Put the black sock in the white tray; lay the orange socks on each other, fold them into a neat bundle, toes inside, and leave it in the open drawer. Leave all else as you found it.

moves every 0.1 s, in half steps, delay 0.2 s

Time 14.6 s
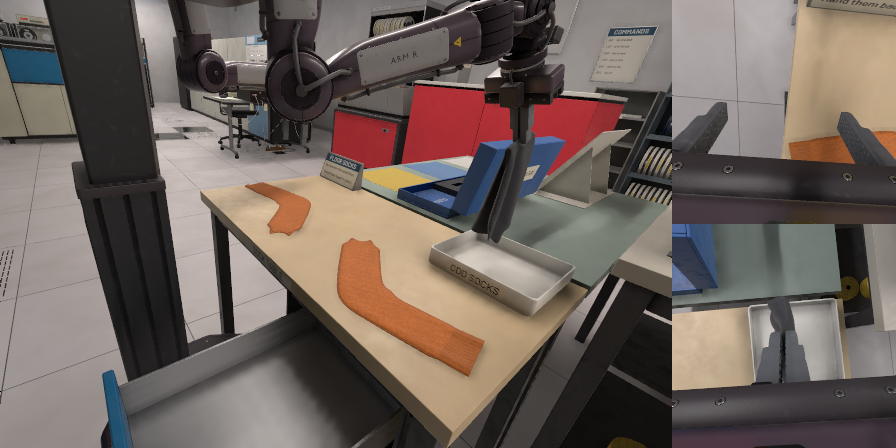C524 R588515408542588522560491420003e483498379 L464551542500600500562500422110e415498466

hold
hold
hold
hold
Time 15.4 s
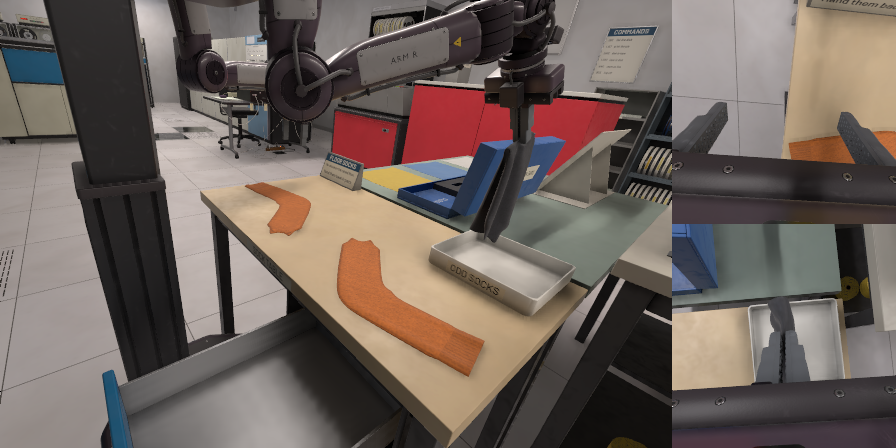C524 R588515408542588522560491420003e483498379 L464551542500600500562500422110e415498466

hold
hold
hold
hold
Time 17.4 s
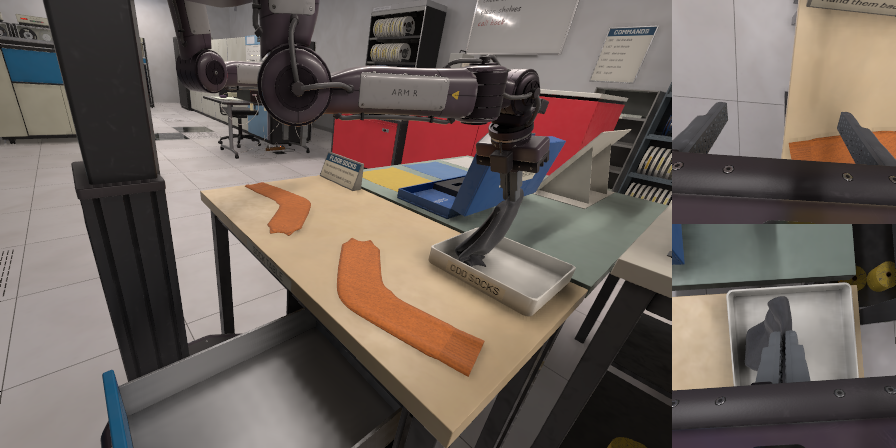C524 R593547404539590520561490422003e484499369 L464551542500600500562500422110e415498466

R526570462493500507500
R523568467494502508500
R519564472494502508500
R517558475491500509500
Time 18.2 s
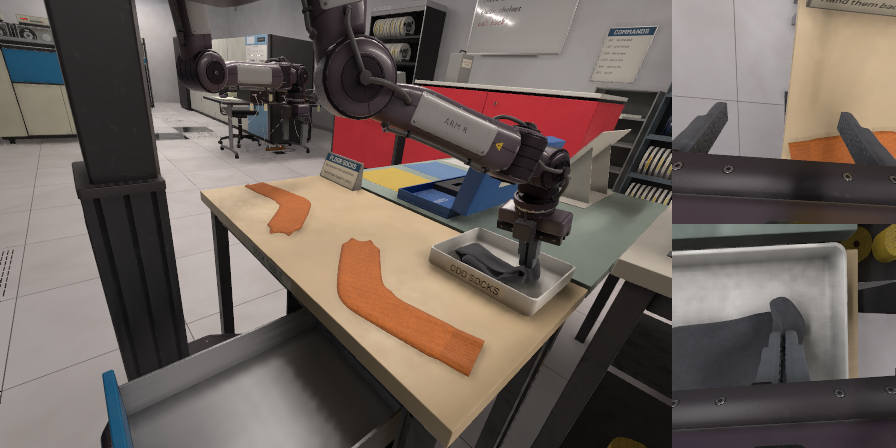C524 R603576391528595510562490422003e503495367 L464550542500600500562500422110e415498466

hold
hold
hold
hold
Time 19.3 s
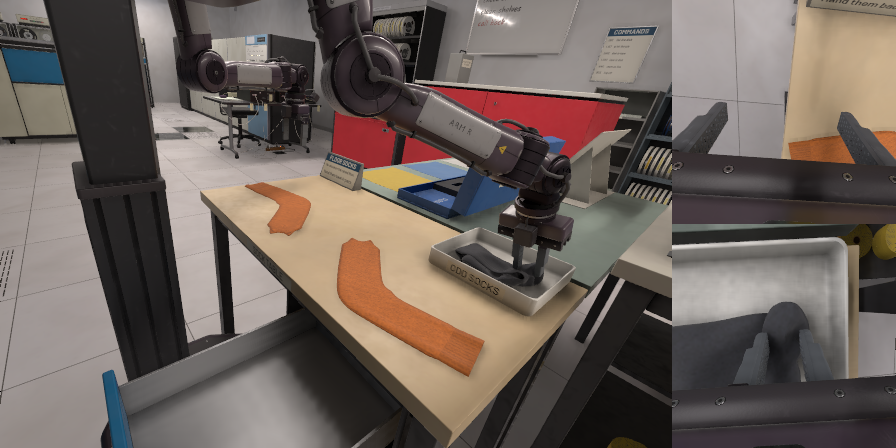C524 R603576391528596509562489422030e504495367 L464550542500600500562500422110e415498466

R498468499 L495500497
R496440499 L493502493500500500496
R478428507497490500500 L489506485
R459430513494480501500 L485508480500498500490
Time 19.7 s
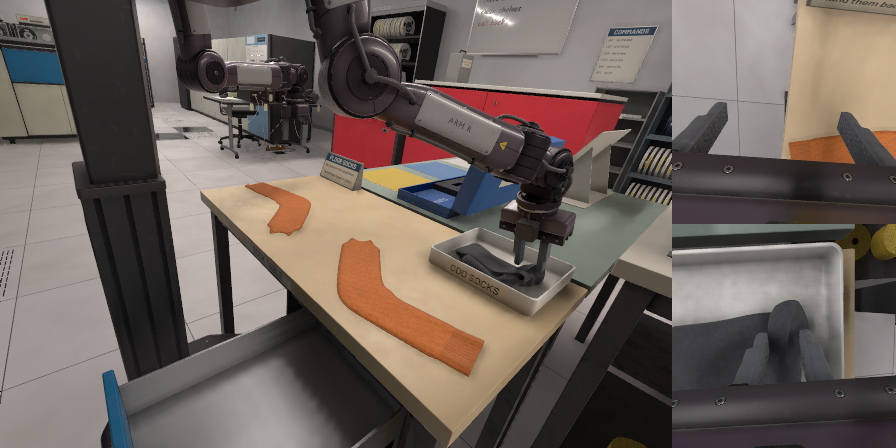C524 R603570391528595509562489422030e501495366 L463551542500600500562500422110e415498465

R444454517492474501500 L485508480500496500500
R433486522490468503500 L487508481500496500484
R431502522489466502500 L487508481
R431504522489464502500 L488508482500498500493
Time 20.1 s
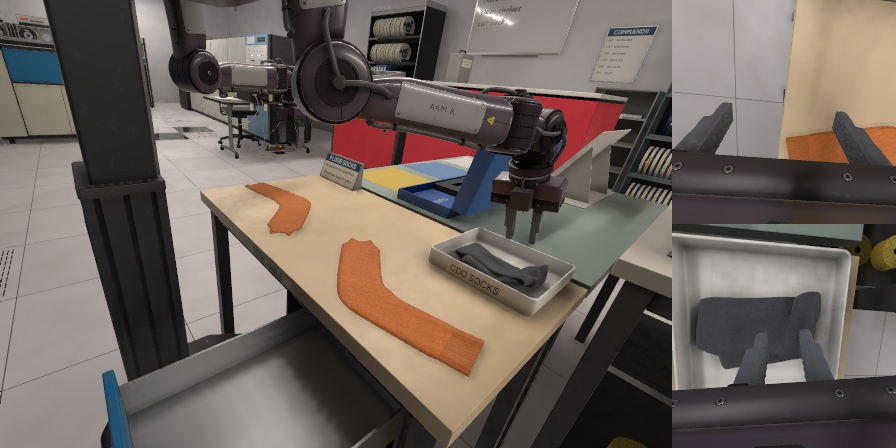C524 R591560395525596509576486436030e492498364 L461553537500600500564500423094e412499461

R429502521490464503500 L487506481500496500500
R428502523492466501500 L487506481500496500494
R431502522492466501500 L487508481500496500500
R431502522490466503500 L488506482501496498494
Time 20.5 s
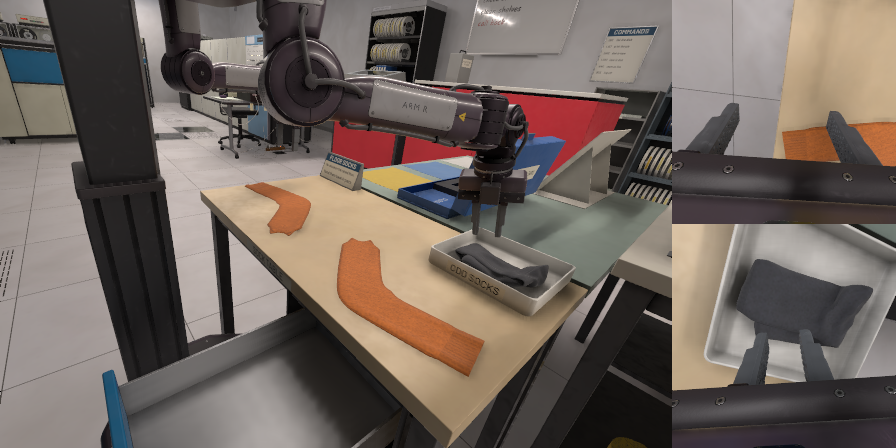C524 R576561400522597508590482460030e483498358 L458555533500600500566500424081e410499457

R431502522490466503500 L487508481
R430502520493466503500 L487508481500496500494
R432502521493464503500 L487506481
R431502522493464503500 L487506481500496500493
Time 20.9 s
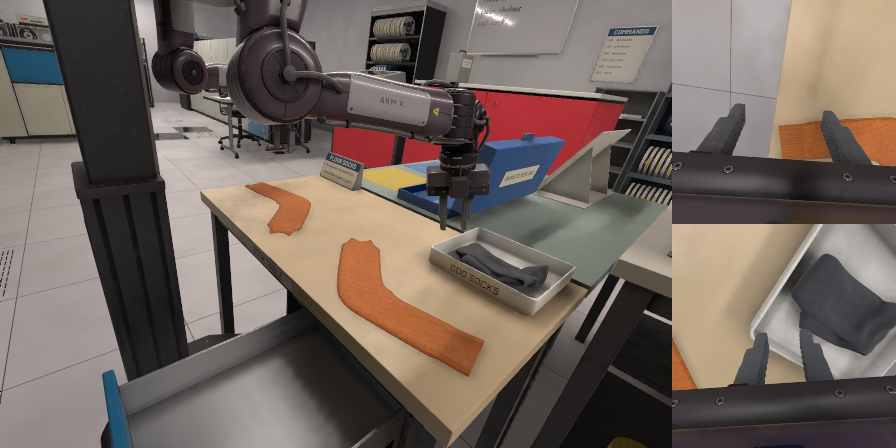C524 R560561405519598506597482486030e477497352 L455556529500600500568500426069e407499453

R431502522493466503500 L487508481
R431502522493466503500 L488506482500496500494
R432502521493464503500 L487508481
R429502521493464503500 L487508481500496500494
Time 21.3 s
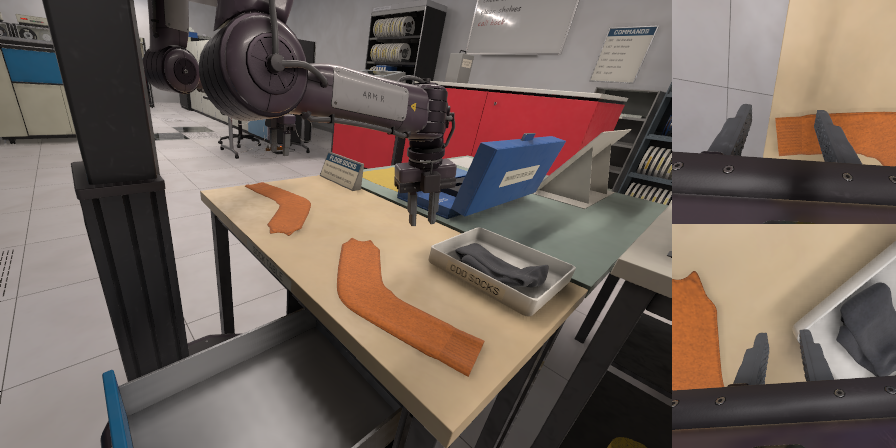C524 R545562410516599505598483514030e474495345 L453558525500600500570500428056e404498449

R429500521493466503500 L487506481
R432502521493466503500 L488506482500498500494
R431502522495466504500 L487508481500496500500
R431502522495464504500 L487508481500496500494
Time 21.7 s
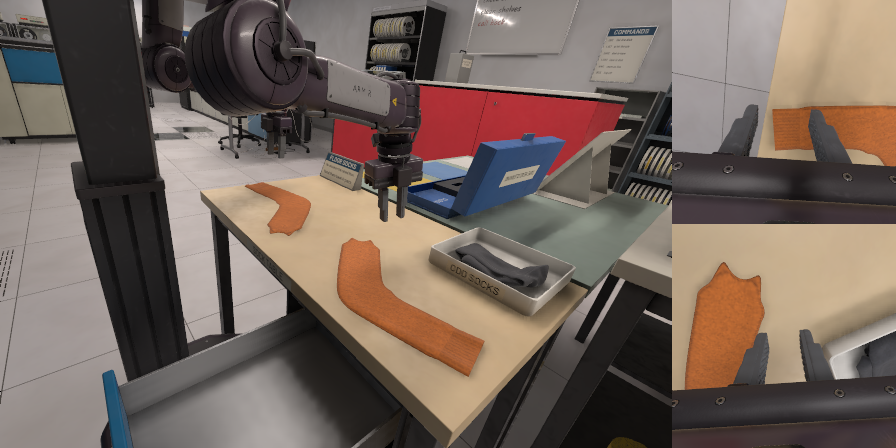C524 R530563414513599504590487541030e476493339 L450560521500600500571500430044e402498445

R431502522495464504500 L487506481500496500500
R431502522495466504500 L487506481500496500494
R431502522495466504500 L487508481
R431504522497464505500 L487510481500498500500
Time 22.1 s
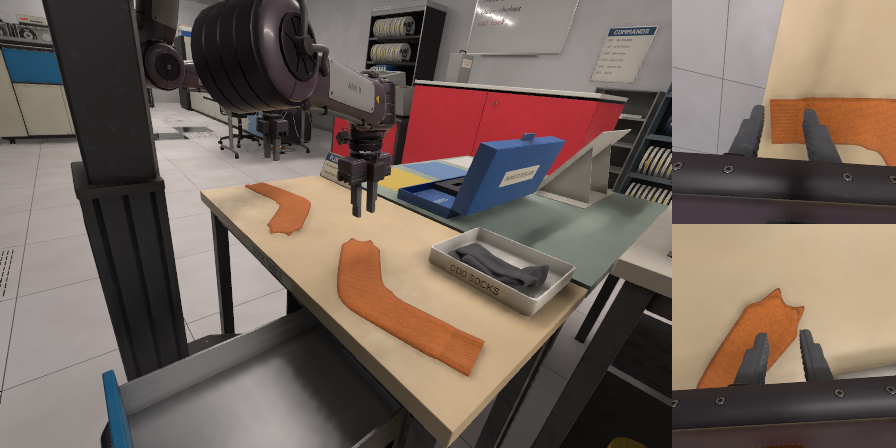C524 R514563419510600503576491564030e479492337 L448562517500600500574500432032e399497441

R431506522497464505500 L487510481500496500500
R429510521497464505500 L487512481500496500500
R431512522498464503500 L487514481500496500500
R432514521498466503500 L488514479500496500497
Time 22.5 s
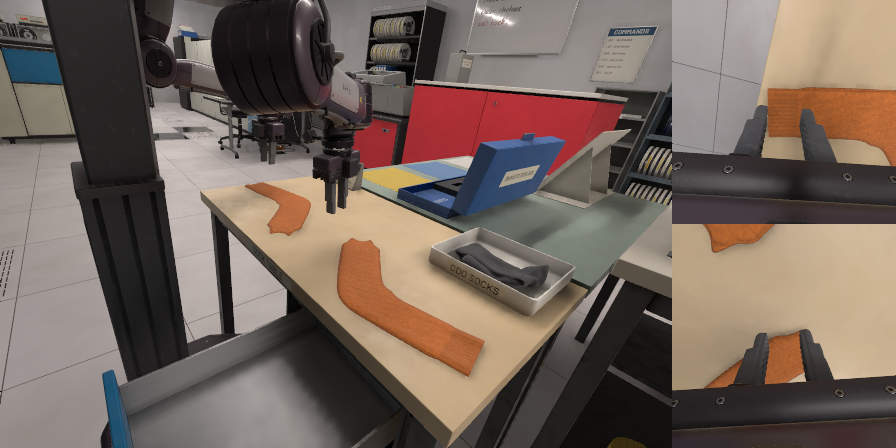C524 R499565424506600502556495583030e483493338 L445564513500600500575500434032e397496438

R432514521497466505500 L488514479
R429514521498464506500 L485516480501496498500
R429514521499464504500 L485516480501496498497
R433514522499466504500 L487514481500496500500
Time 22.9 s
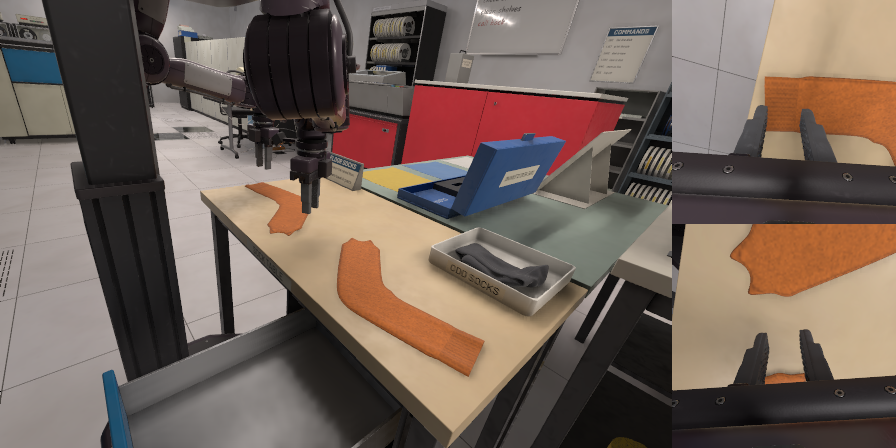C524 R484568429502600500531499595030e488494343 L442568509500600500577500436029e395494434

R447510517498474503500 L490512483
R462508512499482502500 L492510487
R479504505500490503500
hold
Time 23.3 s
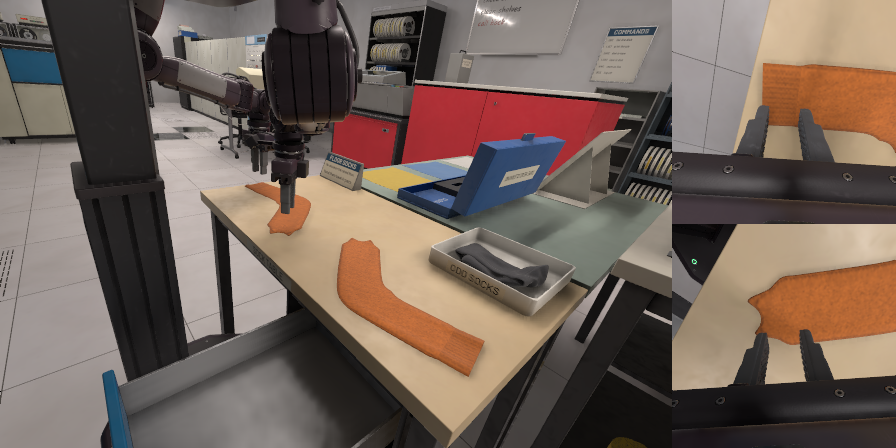C524 R472571432501600499511501599030e490496350 L440571505500600500578500438029e393493431

hold
hold
hold
hold
L498498499
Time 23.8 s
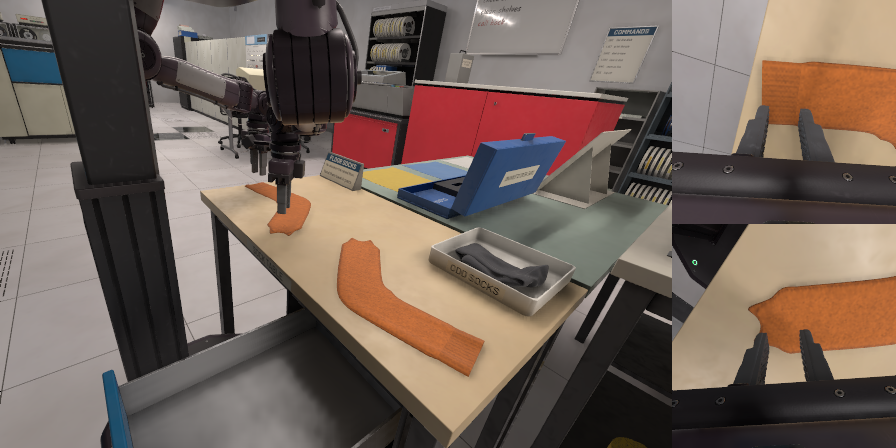C524 R471571433500600500510500600030e489496350 L440571505500600500578500438029e393493431

R500500497
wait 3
R500526500 L501526498
R500552503 L506552499
R502556501 L506556502
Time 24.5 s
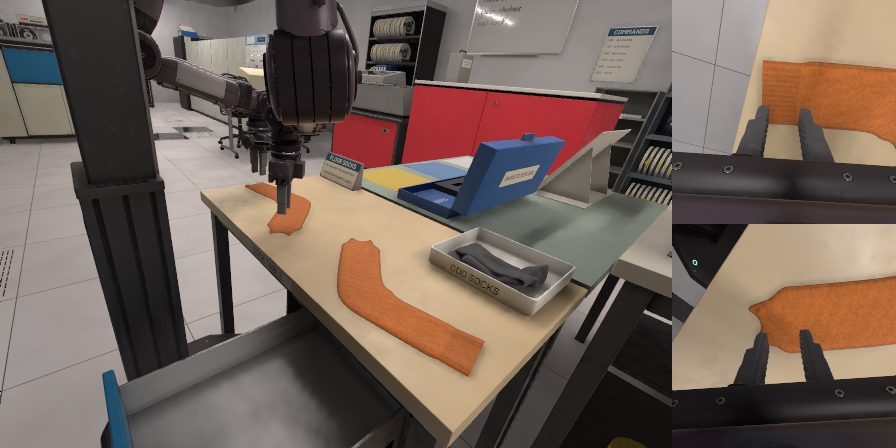C524 R471573433500600500510500600030e491496351 L440573505500600500578500438029e394493432

R500544503500500500490 L504544501500502500491
R499524502 L501524496
R498508503501500498480 L502506494501500498481
R500506503 L503504492
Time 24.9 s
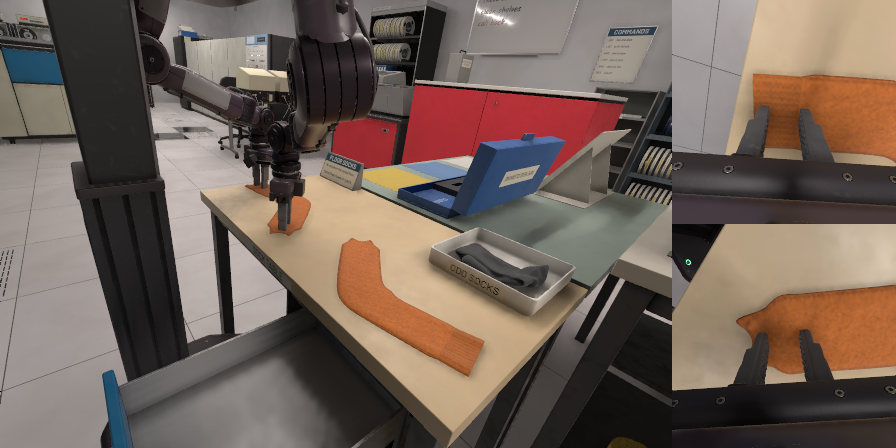C524 R472582434500600499510501600030e495496355 L441582505500600500578500437029e396494435

R501504506500500500490 L506504492500500500490
R502504504499500502493 L505504493499500502495
R501504506499500502495 L506504492500500500495
R501504506500502500495 L506504492
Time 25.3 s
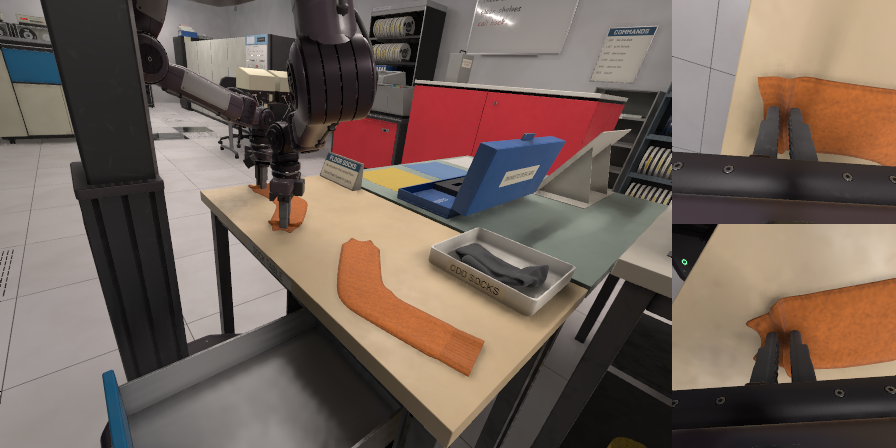C524 R472582435500600500510500600011e495496356 L443582504500600500578500437005e395495435

R499504504500500500491 L504504491
R499504502500500500491
R501504498498500499495 L501504496497500500490
hold
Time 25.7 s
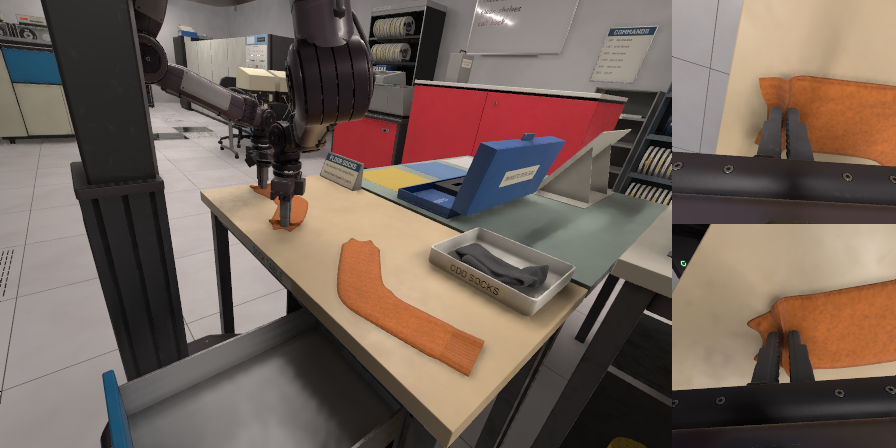C524 R472582437500600500510500600004e494496357 L444582504500600501578501437005e395494435

R500504497500500500500
hold
hold
hold
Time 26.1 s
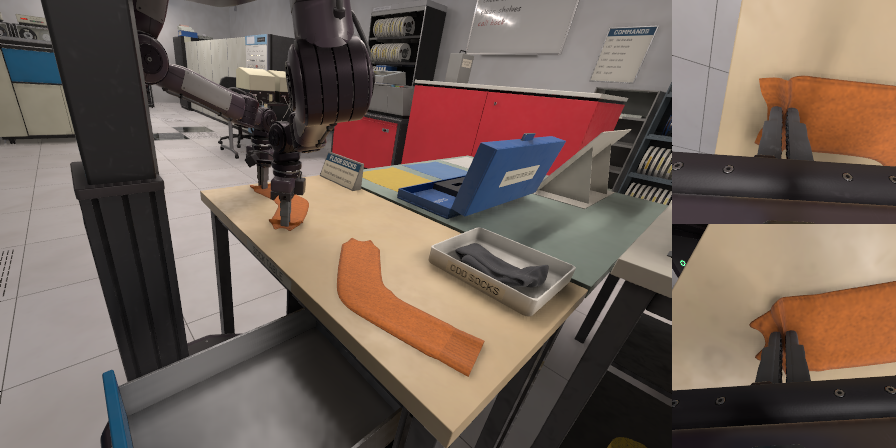C524 R472582437500600500510500600004e494496357 L444582504500600500578500437004e395495435

hold
hold
hold
hold
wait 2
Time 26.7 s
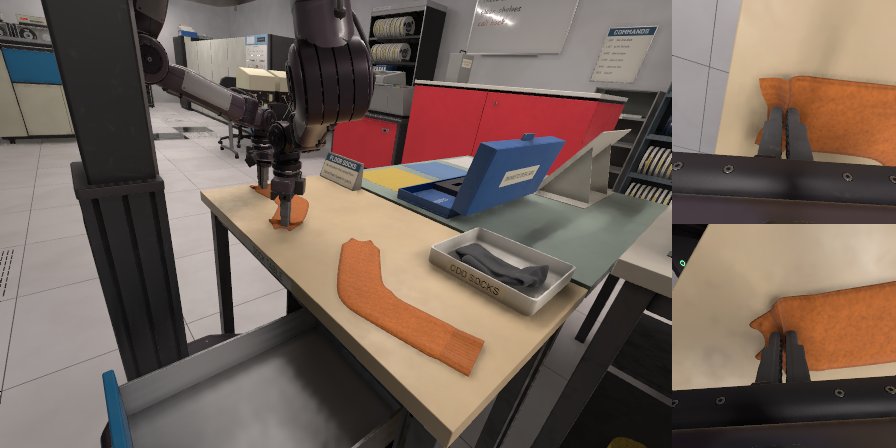C524 R472582437500600500510500600004e495496358 L444582504500600500578500437004e395495435

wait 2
R504478498 L504476498502500497500
R510448500 L512446501505502496500
R513424502500504500500 L524422504506504495500
R514414500500510500500 L535412505509508491500
R512420494498516499500 L549420503512516489500
